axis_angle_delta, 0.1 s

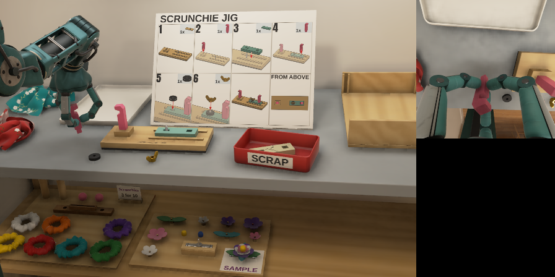R 433 28 51, 0 0 -100, -37 -93 0, 13, tips 0 -18 136, 10 6 136, -14 8 136. Camera -575 -635 541, 86 28 -43, 28 -96 -6

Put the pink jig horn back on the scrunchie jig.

position: -0.2 0.0 2.5; gripper: 0.0; thumb: 0.0 0.3 -0.2; index: -0.1 0.0 0.0; middle: 0.4 -0.3 -0.3
